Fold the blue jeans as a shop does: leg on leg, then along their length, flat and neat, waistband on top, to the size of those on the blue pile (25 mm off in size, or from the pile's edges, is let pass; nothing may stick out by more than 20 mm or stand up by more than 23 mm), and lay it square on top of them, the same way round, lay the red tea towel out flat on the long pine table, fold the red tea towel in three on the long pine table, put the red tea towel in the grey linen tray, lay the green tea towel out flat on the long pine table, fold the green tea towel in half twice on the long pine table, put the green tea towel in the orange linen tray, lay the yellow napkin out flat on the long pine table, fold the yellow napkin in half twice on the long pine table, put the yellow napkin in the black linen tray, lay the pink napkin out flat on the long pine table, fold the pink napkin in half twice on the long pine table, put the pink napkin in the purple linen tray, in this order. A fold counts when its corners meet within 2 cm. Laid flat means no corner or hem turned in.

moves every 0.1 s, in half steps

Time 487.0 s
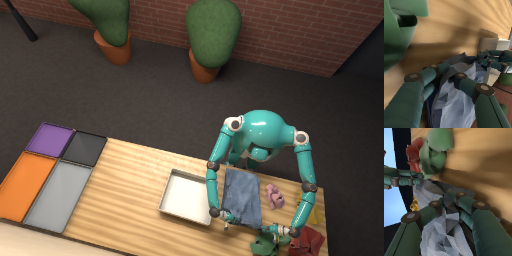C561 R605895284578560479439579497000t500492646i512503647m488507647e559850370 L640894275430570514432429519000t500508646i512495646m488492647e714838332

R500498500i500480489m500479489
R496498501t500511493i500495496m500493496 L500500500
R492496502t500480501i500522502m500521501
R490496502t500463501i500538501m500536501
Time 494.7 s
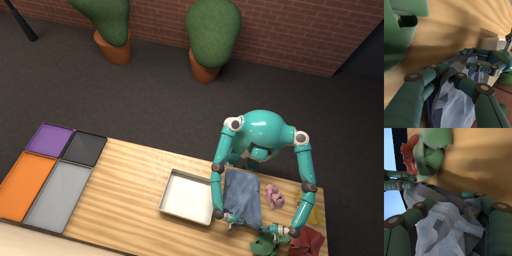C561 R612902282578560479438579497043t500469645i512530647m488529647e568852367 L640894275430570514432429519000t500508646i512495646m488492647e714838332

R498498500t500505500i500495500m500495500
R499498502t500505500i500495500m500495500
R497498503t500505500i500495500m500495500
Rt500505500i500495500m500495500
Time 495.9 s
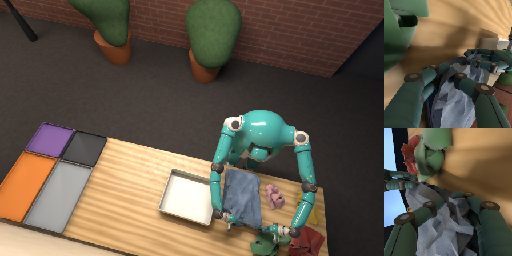C561 R610901282578560479439579496011t500485645i512513647m488514647e566851367 L640894275430570514432429519000t500508646i512495646m488492647e714838332

R497498503t500505500i500494500m500494500
R497498503t500505500i500494499m500494499
R496498501t500505500i500494499m500493499
Rt500505500i500494500m500493499
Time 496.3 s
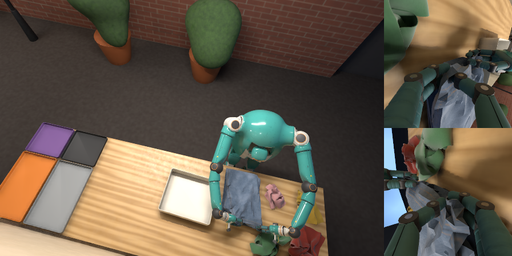C561 R610901283578560479438579496002t500490646i512508647m488510647e565851368 L640894275430570514432429519000t500508646i512495646m488492647e714838332

R498498500t500506500
R498496500t500502499i500493499m500492499
R496496501t500505498i500496498m500495498
R496496501t500515493i500488494m500487494
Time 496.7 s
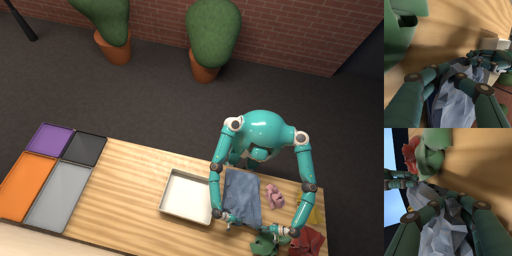C561 R609900283578560479438579496001t500489647i512506648m488508649e565851368 L640894275430570514432429519000t500508646i512495646m488492647e714838332

Rt500525487i500482490m500481490
R498500500t500530482i500477487m500476487
R498498500
R498498500
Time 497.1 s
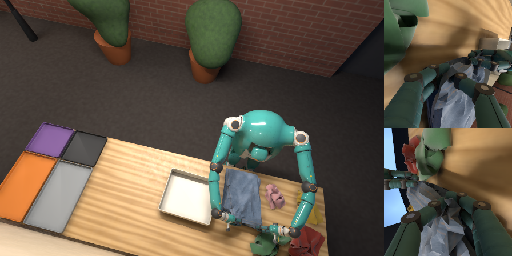C561 R608900283578560479438579496000t500491646i512504647m488508648e564851368 L640894275430570514432429519000t500508646i512495646m488492647e714838332

R498498500
hold
hold
hold
R499492502 L499494502
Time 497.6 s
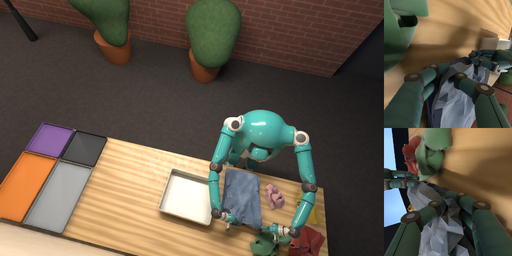C561 R608899283578560479438579496000t500491646i512504647m488508648e564851368 L639894275430570514432429519000t500508646i512495646m488492647e714838332

R497482505498502500500 L497488505496500501500
R492470508495504503500 L496478507492500502500
R490460511495506505500 L494472510490500502500
R490456511495506505500 L494468510488500503500
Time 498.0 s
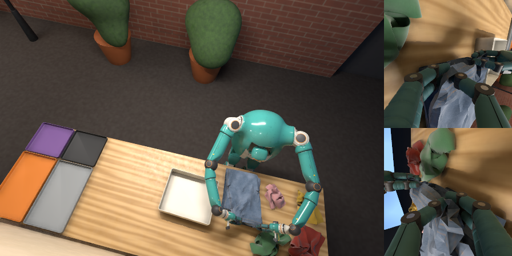C561 R606892284575561475436577496000t500491646i512504647m488508648e556851372 L638889276430570510433430523000t500508646i512495646m488492647e720835332

R490458509495506505500 L496468509488500503500
R490460509495506505500 L496466509490500502500
R490458509495504505500 L494464510491500504500
R490458509495504505500 L494466510489500505500
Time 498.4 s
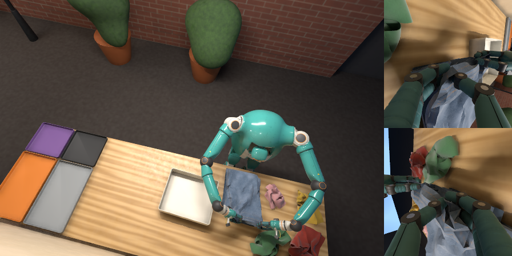C561 R604883286571563470433574496000t500491646i512503647m488508648e547848376 L637882278428569504434430529000t500508646i512495646m488492647e726831332

R489460507493506506500 L494470510490500502500
R491468506 L495476505492500502500
R493478506499502502500i500479489 L497484505494500501500
R497488503 L499492502
